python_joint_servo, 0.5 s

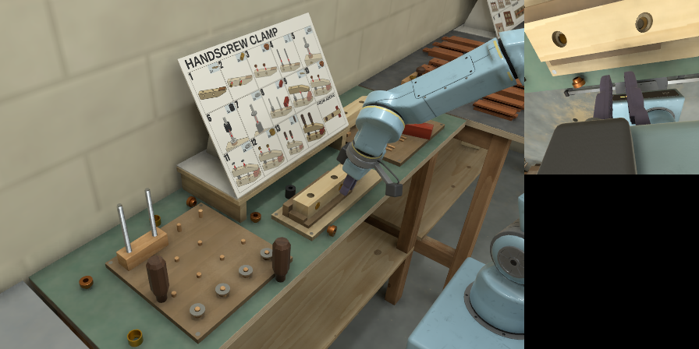R joints 12 0 37 126 -21 45 17, 405 142 73, 28 2 -96, 5 -100 -1, 15. Torso joints 300. Base. Camera 10 867 665, 54 -62 -57, -75 -66 0
arm.servo_j([0.202, -0.001, 0.644, 2.202, -0.362, 0.793, 0.296])
arm.gripper.move(0.015)
torso.move(0.300)
base.move(0.000, 0.000, 0.000)

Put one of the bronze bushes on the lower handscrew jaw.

arm.servo_j([0.424, -0.138, 1.097, 2.382, -0.793, 0.377, 1.075])
arm.gripper.move(0.035)
